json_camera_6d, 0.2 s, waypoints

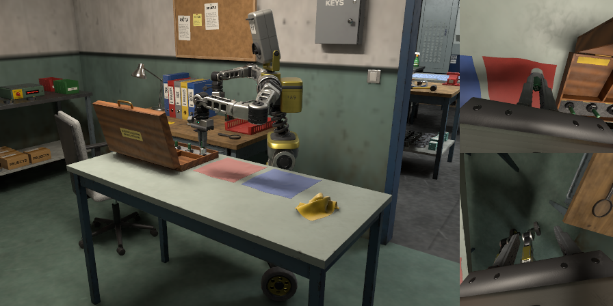R -76 -268 2521, 1 95 30, 16 -30 94, 68. L -126 -44 1883, 1 95 31, -70 -21 68, 13. Base. Camera 680, -1 -95 -30
{"right": {"position": [-0.076, -0.268, 2.521], "rotation": [-0.988, -0.040, 0.152, 0.157, -0.296, 0.942], "gripper": 0.068}, "left": {"position": [-0.126, -0.044, 1.883], "rotation": [-0.717, 0.223, -0.660, -0.697, -0.214, 0.684], "gripper": 0.013}, "base": [0.000, 0.000, 0.000]}

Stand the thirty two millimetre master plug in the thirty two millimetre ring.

{"right": {"position": [-0.076, -0.268, 2.522], "rotation": [-0.987, -0.040, 0.152, 0.157, -0.295, 0.942], "gripper": 0.068}, "left": {"position": [-0.126, -0.045, 1.883], "rotation": [-0.717, 0.223, -0.660, -0.697, -0.213, 0.685], "gripper": 0.007}, "base": [0.002, 0.000, -0.044]}
